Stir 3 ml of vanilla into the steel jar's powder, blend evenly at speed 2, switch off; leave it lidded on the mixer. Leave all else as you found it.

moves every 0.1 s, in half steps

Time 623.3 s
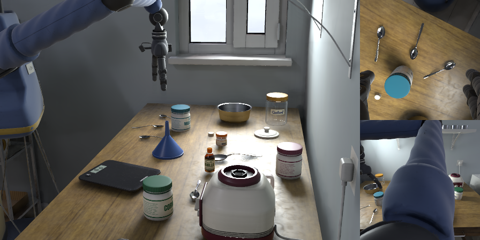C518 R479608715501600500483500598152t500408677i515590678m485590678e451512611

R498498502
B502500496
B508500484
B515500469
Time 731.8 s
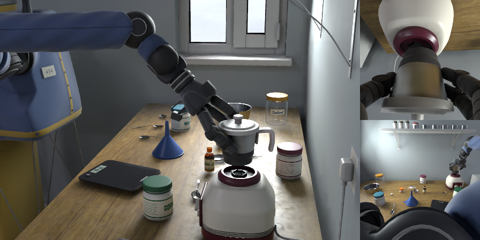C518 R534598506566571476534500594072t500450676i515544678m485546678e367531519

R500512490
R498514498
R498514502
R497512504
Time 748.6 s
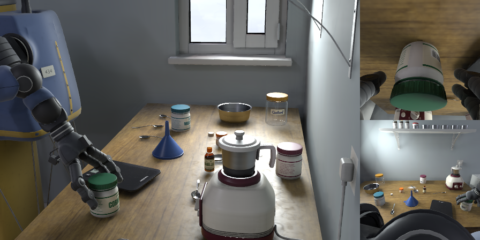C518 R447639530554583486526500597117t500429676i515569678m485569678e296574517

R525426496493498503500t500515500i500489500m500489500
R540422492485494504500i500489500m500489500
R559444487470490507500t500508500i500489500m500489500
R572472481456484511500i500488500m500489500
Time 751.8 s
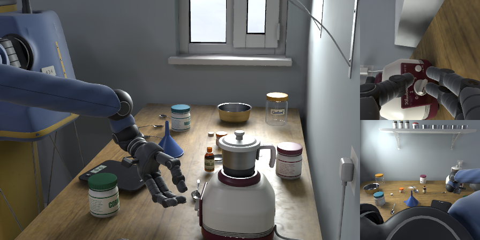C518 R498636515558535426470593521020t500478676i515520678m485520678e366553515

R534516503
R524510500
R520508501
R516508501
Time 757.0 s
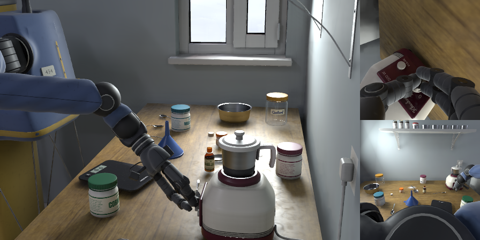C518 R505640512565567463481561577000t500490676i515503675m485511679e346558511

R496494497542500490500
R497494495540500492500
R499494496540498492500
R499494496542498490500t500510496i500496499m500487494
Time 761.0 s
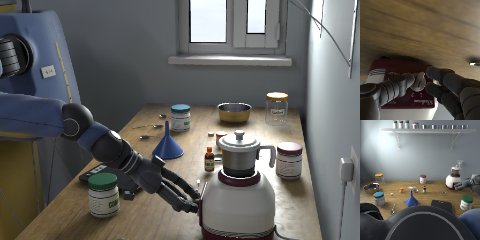C518 R505641511575565514485496599020t500478676i515520678m485521679e332565511

hold
hold
hold
hold
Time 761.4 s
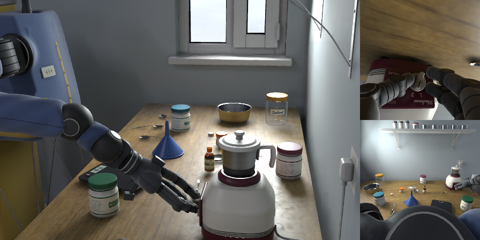C518 R505641511575565514485496599020t500478676i515520678m485521679e332565511

hold
hold
hold
hold
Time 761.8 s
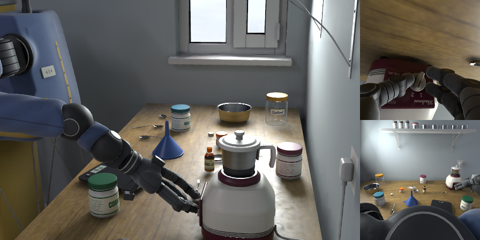C518 R505641511575565514485496599020t500478676i515520678m485521679e332565511

hold
hold
hold
hold
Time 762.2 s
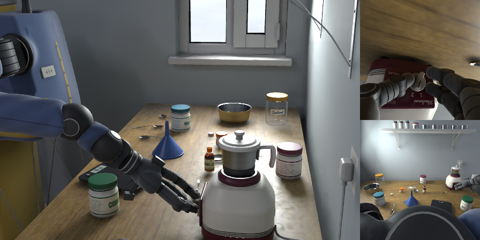C518 R505641511575565514485496599020t500478676i515520678m485521679e332565511

hold
hold
hold
hold
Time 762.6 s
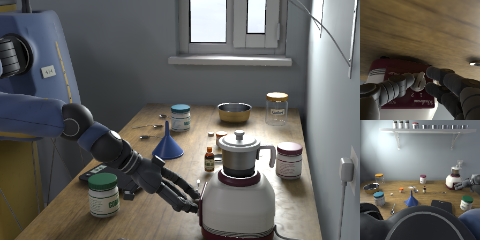C518 R505641511575565514485496599020t500478676i515520678m485521679e332565511

hold
hold
hold
hold
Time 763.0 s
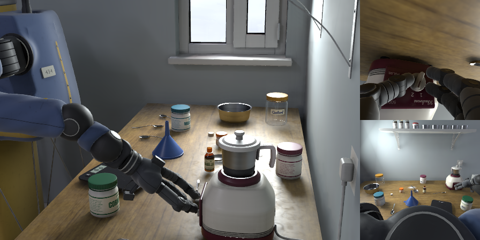C518 R505641511575565514485496599020t500478676i515520678m485521679e332565511

hold
hold
hold
hold
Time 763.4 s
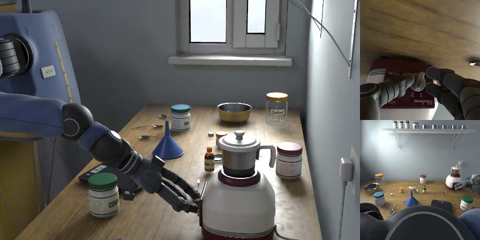C518 R505641511575565514485496599020t500478676i515520678m485521679e332565511

hold
hold
hold
hold
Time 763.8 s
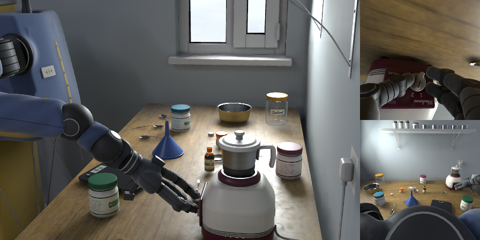C518 R505641511575565514485496599020t500478676i515520678m485521679e332565511

hold
hold
hold
hold
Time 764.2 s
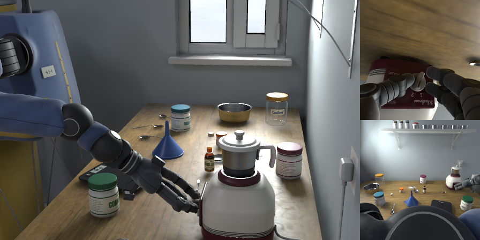C518 R505641511575565514485496599020t500478676i515520678m485521679e332565511

hold
hold
hold
hold
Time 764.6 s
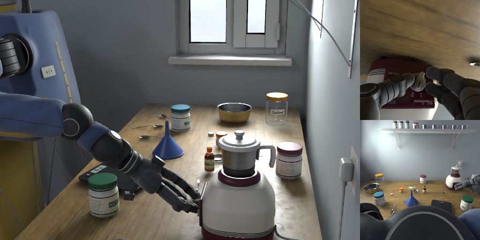C518 R505641511575565514485496599020t500478676i515520678m485521679e332565511

hold
hold
hold
hold
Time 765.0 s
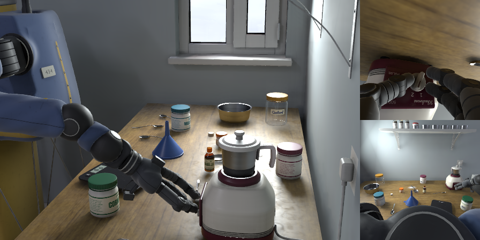C518 R505641511575565514485496599020t500478676i515520678m485521679e332565511

hold
hold
hold
hold
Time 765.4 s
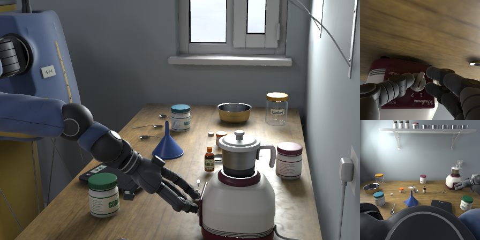C518 R505641511575565514485496599020t500478676i515520678m485521679e332565511

hold
hold
hold
hold
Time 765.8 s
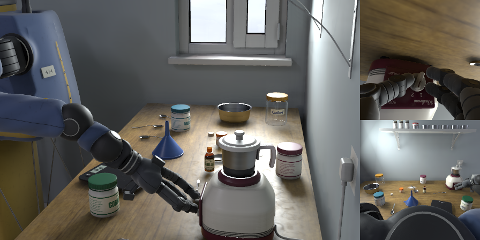C518 R505641511575565514485496599020t500478676i515520678m485521679e332565511

hold
hold
hold
hold
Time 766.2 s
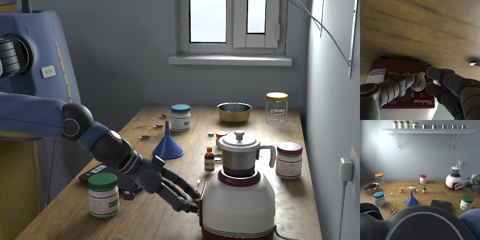C518 R505641511575565514485496599020t500478676i515520678m485521679e332565511

hold
hold
hold
hold
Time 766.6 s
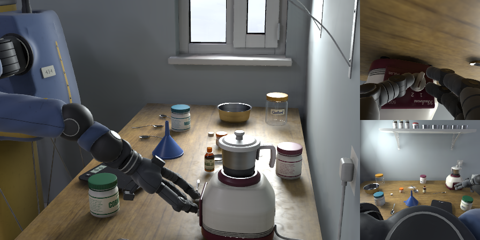C518 R505641511575565514485496599020t500478676i515520678m485521679e332565511

hold
hold
hold
hold
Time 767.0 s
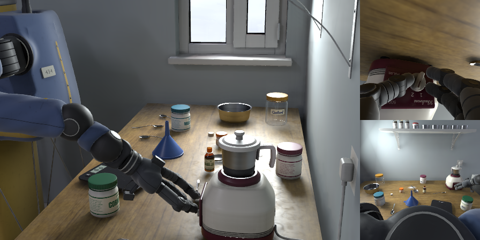C518 R505641511575565514485496599020t500478676i515520678m485521679e332565511

hold
hold
hold
hold
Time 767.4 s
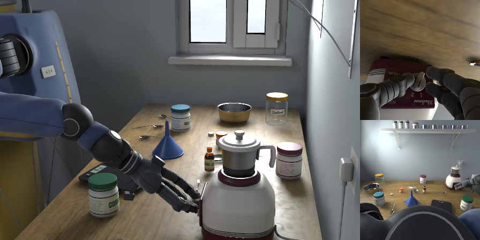C518 R505641511575565514485496599020t500478676i515520678m485521679e332565511

hold
hold
hold
hold
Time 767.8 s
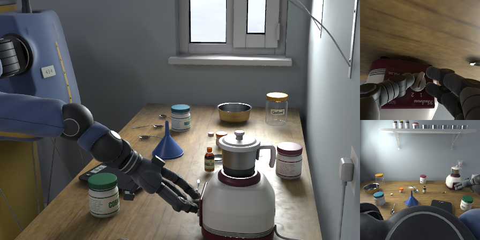C518 R505641511575565514485496599020t500478676i515520678m485521679e332565511

hold
hold
hold
hold
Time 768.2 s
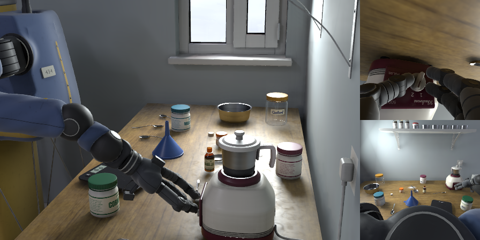C518 R505641511575565514485496599020t500478676i515520678m485521679e332565511

hold
hold
hold
hold
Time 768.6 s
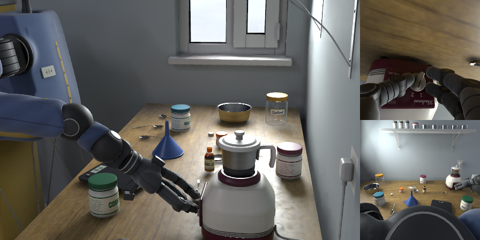C518 R505641511575565514485496599020t500478676i515520678m485521679e332565511

hold
hold
hold
hold
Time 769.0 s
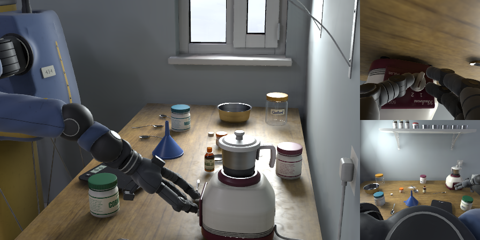C518 R505641511575565514485496599020t500478676i515520678m485521679e332565511

hold
hold
hold
hold
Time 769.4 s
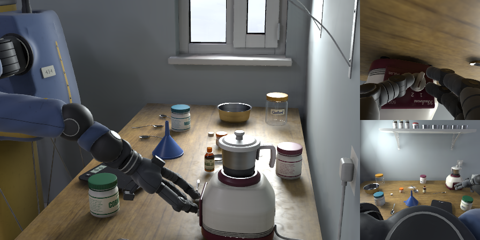C518 R505641511575565514485496599020t500478676i515520678m485521679e332565511

hold
hold
hold
hold
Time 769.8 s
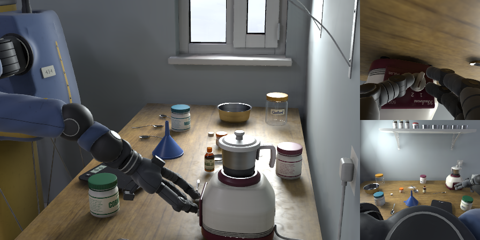C518 R505641511575565514485496599020t500478676i515520678m485521679e332565511

hold
hold
hold
hold
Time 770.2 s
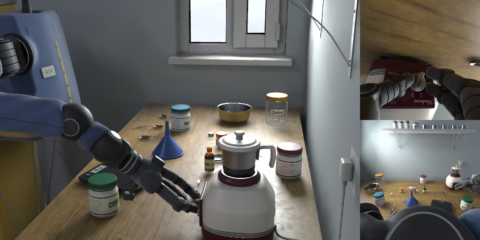C518 R505641511575565514485496599020t500478676i515520678m485521679e332565511

hold
hold
hold
hold
